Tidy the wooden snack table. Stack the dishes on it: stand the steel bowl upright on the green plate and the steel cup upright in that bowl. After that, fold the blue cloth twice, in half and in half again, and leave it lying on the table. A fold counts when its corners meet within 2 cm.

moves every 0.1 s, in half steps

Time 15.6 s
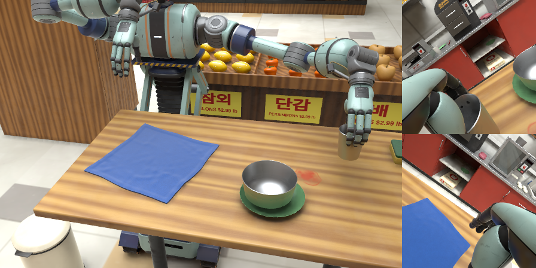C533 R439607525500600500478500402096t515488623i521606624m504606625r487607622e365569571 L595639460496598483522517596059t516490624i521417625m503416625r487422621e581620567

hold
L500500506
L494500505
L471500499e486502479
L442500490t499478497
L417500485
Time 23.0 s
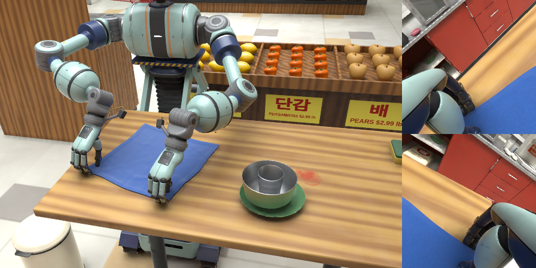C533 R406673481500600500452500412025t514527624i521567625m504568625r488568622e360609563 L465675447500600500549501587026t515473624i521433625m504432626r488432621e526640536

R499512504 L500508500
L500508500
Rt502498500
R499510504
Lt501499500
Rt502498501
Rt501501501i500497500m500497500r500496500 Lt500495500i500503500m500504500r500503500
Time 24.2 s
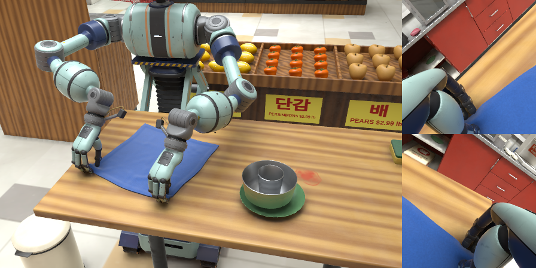C533 R406673481500600500452500412018t514528624i521561625m504561625r488560622e359608563 L465676447500600500549500587015t515470625i521439626m504441626r488438621e526640535

R499504502t501505500i500495500m500495500r500495500 Lt500493500i500505500m500506500r500505500
Rt501506500i500495500m500495500r500495500 Lt500492499i500506500m500506499r500505500
Ri500495500m500495500r500495500 Lt500497499i500506500m500506499r500505500
Rt500506500i500494500m500495500r500494500 Li500506500m500506500r500505500
Rt501502500i500494500m500495500r500494500 Li500507499m500506500r500505500
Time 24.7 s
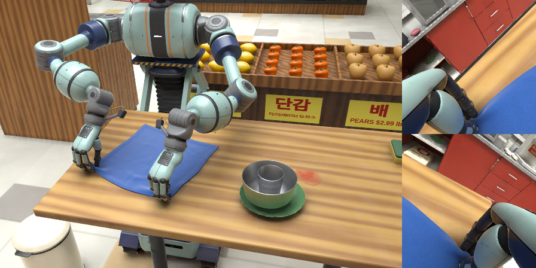C533 R406673481500600500452500412008t514531625i521555626m504554626r488553622e360608563 L465676447500600500549500587004t514466625i521447626m504448626r488445622e526640535

Ri500493499m500494500r500494500 L503506503t501497499m500504499r500505500
Rt501502499i500492498m500494500 Lt501489498i499506498m500503498r500507500
Rt501508498i500496498m500499499 L503506503t502483495i499508497m501504497r500505500
Rt501514497i499495498m500499498 Lt502478492i499511495m501506496
R499504504t502520494i499493497m500497497 Li499512495
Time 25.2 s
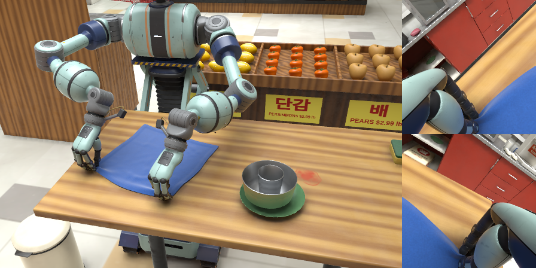C533 R406673481500600500452500412002t514532625i521549625m504550626r488547622e359608563 L465676447500600500549501587001t514464625i521449626m504449626r488453622e526640535

Rt502521493i499490496 Lt502479493m500507496
Lt502480493
Li497512495
L501506503
hold
R497504501
hold
R500496506 L505496506
R503478511 L507480511
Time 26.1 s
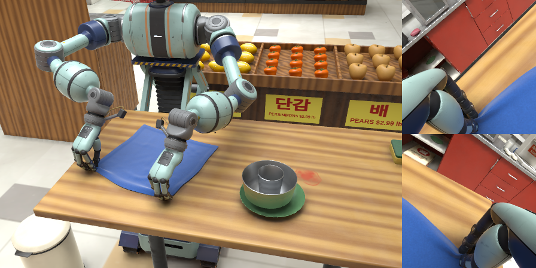C533 R406673481500600500452500412000t515536624i523549625m503550625r488547622e359608563 L465675447500600500549500587000t514463625i521448626m504449626r488453622e526640536

R507456517 L512458516
R512436523 L512436523
R513430525 L514428528
R512436523 L511434524
R507454517 L509454518
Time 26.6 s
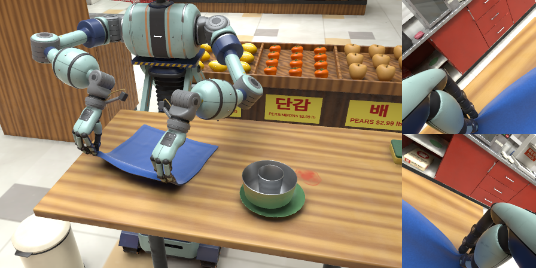C533 R408659486500600500452500412000t515536624i523549625m503550625r488547622e358601564 L468662452500600499549501587000t514463625i521448626m504449626r488453622e531636535

R504476508
L501494504
hold
hold
hold
hold
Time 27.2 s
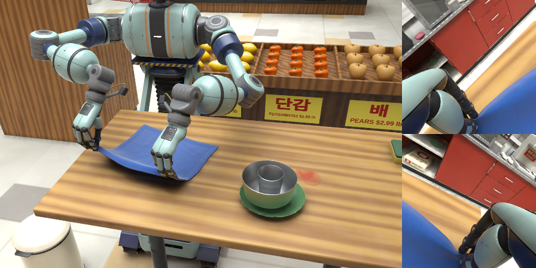C533 R408656486500600500452500412000t515536624i523549625m503550625r488547622e357599564 L468659452500600500549500587000t514463625i521448626m504449626r488453622e532635535

R501500504
hold
hold
hold
R511482524 L512478523
R521466546 L522458543
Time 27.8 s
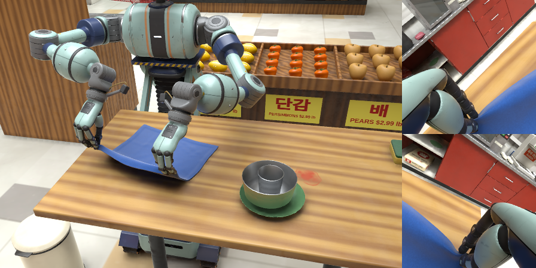C533 R410655489500600500452500412000t515536624i523549625m503550625r488547622e357598565 L469657454500600500549500587000t514463625i521448626m504449626r488453622e533635536

R534460565500502500500 L535450561500498500500
R539466575 L540456573
R542476580 L544470581501500498500
R542488580501500498500 L546484581
R544498581 L545496583e557506532
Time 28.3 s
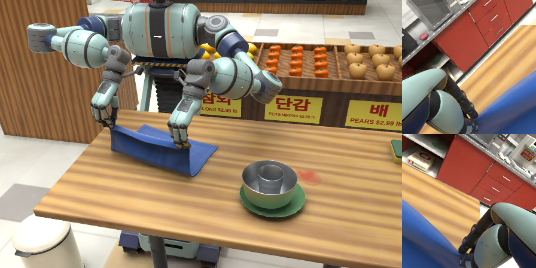C533 R419649508501600499451500413000t515536624i523549625m503550625r488547622e356593566 L480649473500600499548501588000t514463625i521448626m504449626r488453622e548636542

R544504581 L545504583e558506537
R544514581 L545518583
R541526578 L545532579
R536542572 L539548571
R534552565 L535560561
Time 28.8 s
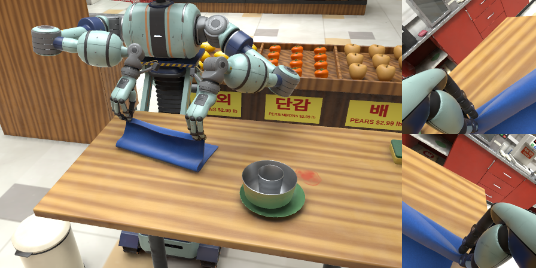C533 R429654525501600499451500413000t515536624i523549625m503550625r488547622e361595563 L489655491500600499548501588000t514463625i521448626m504449626r488453622e566638556

R532560558 L529568553
R526560550 L527566548
R520552542e518524489 L521556540
R515540532e521502492 L516542528
R507520517e511492497 L510522516
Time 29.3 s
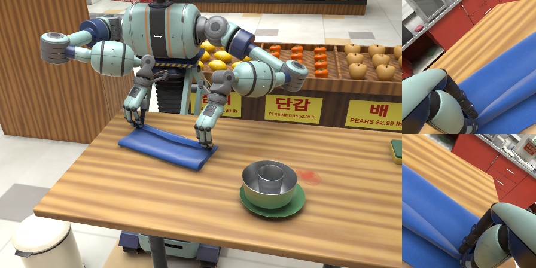C533 R435669537500600500451500413000t515536624i523549625m503550625r488547622e368600559 L495671502500600500548500588000t514463625i521448626m504449626r488453622e576639568

L504506508
hold
hold
hold
hold
Rt502515495i498494497m501499498r499503500 Lt502483494i499510496m501505498r500498500
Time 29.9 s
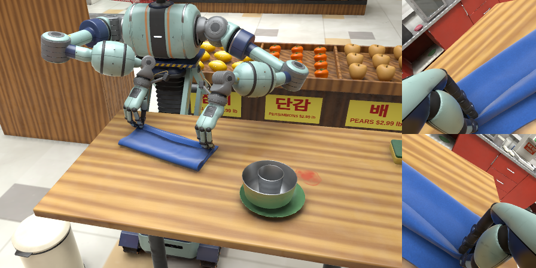C533 R435669537500600500451500413000t515536624i523549625m503550625r488547622e369599559 L495671503500600500548500588000t514463625i521448626m504449626r488453622e577639569

R501498503t501498499i499510501m500512501r498518502 Lt501494497i500499499m500496499r500492500
R501496503t500480500i501528501m500527501r498530502 L501496503t501506499i500488500m500486500r499479502
R501492504t500472501i499528501m500529501r500532500 L501492503t500511500i500486500m500488499r500485500
R501476504i499521499m501521499 L501472503t500513501i500485500m501487500
R499458504i498513499m501511499r502511498 L501450503t500508501i500493499m500494500r500495499
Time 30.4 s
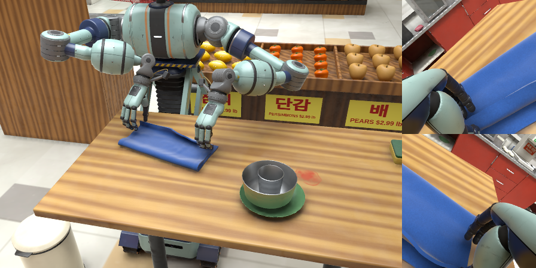C533 R435666538500600500451500413053t514511625i521579626m504581625r486582623e368598560 L495668503500600500548500588024t515473624i521433626m504434625r488436622e577638569

R492436504 L501442498500508500500t500503500r500496500
R481426509m500502500e474444523 L498450493500518500500i500501500
R456430513e450434539 L498468493500530500500t500499500
R433442519e428450551 L499484497500536500500
R419450525 L501492498500540500500
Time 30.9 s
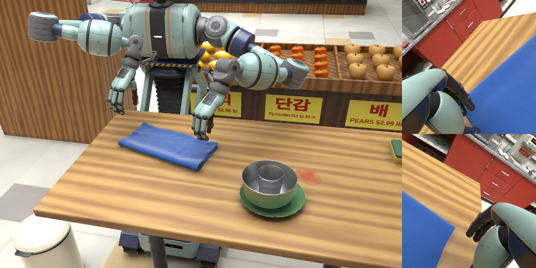C533 R426651539500600500451500413060t514509625i521584626m504584625r488585622e359584567 L495659501500600500564500577026t515474624i521433626m504433625r487432622e576635566

R414452526 L499494497500540500500
R417456524 L499496497499540502500
R424460522501502503500 L501498498499540502500
R438466518 L501496496500540500500
R452472514 L499496496498540499500
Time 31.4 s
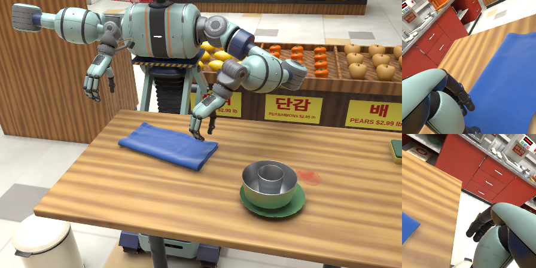C533 R404640545500600500451500413060t514509625i521584626m504584625r488585622e339580584 L494658499500600500589500546026t515473624i521433626m504433625r487432622e574635563

R474484511500500500500 L499498497500540500500
L499498497500540500500
R501498503 L499498496500538500500
L501498496500538500500
L501498496500540500500
